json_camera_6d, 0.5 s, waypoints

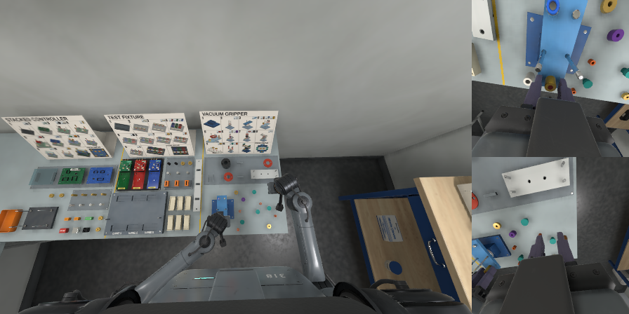R 197 172 812, 0 31 95, 100 -3 1, 28. L -74 336 835, 0 31 95, 100 -3 1, 34. Base. Camera 981, 0 -31 -95
{"right": {"position": [0.197, 0.172, 0.812], "rotation": [-0.033, -0.950, 0.311, 0.999, -0.030, 0.014], "gripper": 0.028}, "left": {"position": [-0.074, 0.336, 0.835], "rotation": [-0.034, -0.949, 0.313, 0.999, -0.033, 0.006], "gripper": 0.034}, "base": [0.000, 0.000, 0.000]}

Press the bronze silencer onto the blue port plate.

{"right": {"position": [0.197, 0.172, 0.812], "rotation": [-0.033, -0.950, 0.311, 0.999, -0.030, 0.014], "gripper": 0.028}, "left": {"position": [-0.077, 0.327, 0.814], "rotation": [-0.034, -0.950, 0.311, 0.999, -0.033, 0.009], "gripper": 0.034}, "base": [0.000, 0.000, 0.000]}
